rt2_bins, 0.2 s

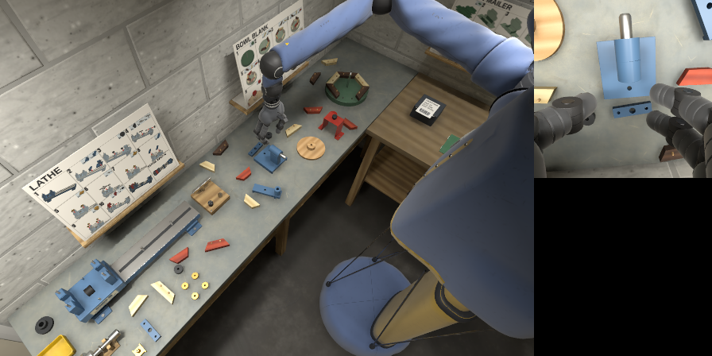R 765 40 1025, 0 0 -100, 10 99 0, 52, tips 0 -38 176, 15 36 178, -15 36 178. Base. Camera 141 698 2106, 38 -38 -84, -71 -70 0

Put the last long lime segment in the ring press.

0 128 148 125 127 127 100 168 128 128 128 128 128 128 128 128 128 128 128 128
